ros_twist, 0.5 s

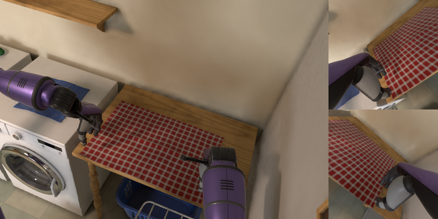R 707 -730 91, -17 -1 -99, 98 6 -17, 60, tips 26 39 217, 37 125 219, 7 125 219, -22 126 213, -48 130 191. L 712 -130 90, -17 1 -99, -99 1 17, 60, tips 26 -39 218, 37 -125 220, 7 -125 219, -22 -126 212, -48 -130 191. Camera -44 -713 1222, 68 19 -70, 36 -93 9

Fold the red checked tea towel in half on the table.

right_twist: {linear: {x: 0.184, y: -0.011, z: 0.030}, angular: {x: 0.01, y: -0.25, z: -0.12}}
right_gripper: {position: 0.060}
right_thumb: {thumb_x: 0.000, thumb_y: 0.000, thumb_z: 0.000}
right_index: {index_x: 0.000, index_y: 0.000, index_z: 0.000}
right_middle: {middle_x: 0.000, middle_y: 0.000, middle_z: 0.000}
right_ring: {ring_x: 0.000, ring_y: 0.000, ring_z: 0.000}
right_little: {little_x: 0.000, little_y: 0.000, little_z: 0.000}
left_twist: {linear: {x: 0.194, y: 0.007, z: 0.031}, angular: {x: 0.00, y: -0.26, z: -0.01}}
left_gripper: {position: 0.060}
left_thumb: {thumb_x: 0.000, thumb_y: 0.000, thumb_z: 0.000}
left_index: {index_x: 0.000, index_y: 0.000, index_z: 0.000}
left_middle: {middle_x: 0.000, middle_y: 0.000, middle_z: 0.000}
left_ring: {ring_x: 0.000, ring_y: 0.000, ring_z: 0.000}
left_little: {little_x: 0.000, little_y: 0.000, little_z: 0.000}
